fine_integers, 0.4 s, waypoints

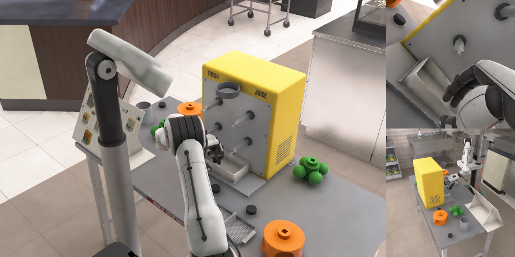R 596 473 87, 26 -31 -92, 96 3 26, 27, tips 21 42 176, 34 90 178, 9 90 178, -14 58 93, -31 56 84. Base. Camera -381 -370 1135, 59 58 -56, 69 -72 -1
59606,47343,8665,19382,19188,-475,2672,2136,4235,17648,3361,9048,17789,851,9026,17797,-1390,5769,9303,-3059,5582,8445,0,0,0

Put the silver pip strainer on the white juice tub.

51287,44680,14367,18154,21938,-5534,2709,2108,4234,17673,3328,9063,17787,848,9026,17792,-1392,5727,9376,-2957,5543,8362,3,-11,-2
